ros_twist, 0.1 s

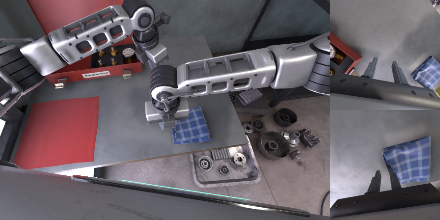R 322 29 25, 2 -5 -100, 26 -96 5, 24. L 507 93 82, 16 -14 -98, -68 -73 0, 41. Base. Head 8 60. Camera 106 9 496, 50 7 -87, 14 -99 0

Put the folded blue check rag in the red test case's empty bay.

right_twist: {linear: {x: -0.011, y: 0.035, z: 0.056}, angular: {x: 0.00, y: 0.00, z: 0.00}}
right_gripper: {position: 0.024}
left_twist: {linear: {x: 0.000, y: 0.000, z: 0.000}, angular: {x: 0.00, y: 0.00, z: 0.00}}
left_gripper: {position: 0.041}
cmd_vel: {linear: {x: 0.000, y: 0.000}, angular: {z: 0.00}}
head: {pan: 0.00, tilt: 0.00}
